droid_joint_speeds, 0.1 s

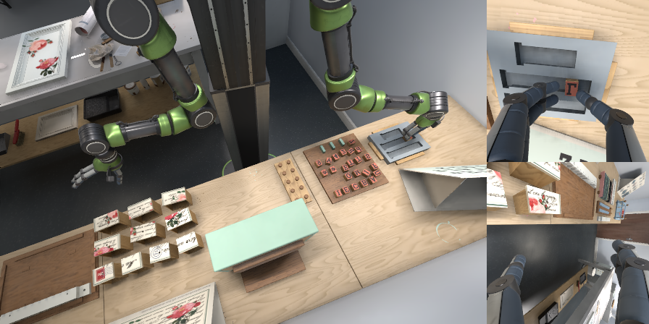R joints 70 -15 125 0 -100 0, 218 -594 1083, 26 -72 -65, 22 -61 76, 126, tips 0 -75 146, 12 74 147, -12 74 147. L joints 78 13 70 -19 -50 -150, 159 732 912, -1 -4 -100, -19 98 -4, 25, tips 0 21 145, 12 -21 147, -12 -21 147. Torso joints 828. Base. Camera 611 -22 1799, -46 -2 -89, 15 98 -10

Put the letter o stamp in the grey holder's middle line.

[0.00, 0.00, 0.00, 0.00, 0.00, 0.00, 0.00, 0.000, 0.000, 0.000, 0.000, 0.000, 0.000, 0.000, 0.000, 0.000, -0.21, -0.43, 0.57, -0.11, -0.19, 0.26, 0.80, 0.000, 0.000, 0.000, 0.000, 0.000, 0.000, 0.000, 0.000, 0.000, 0.000, 0.000, 0.000, 0.00]
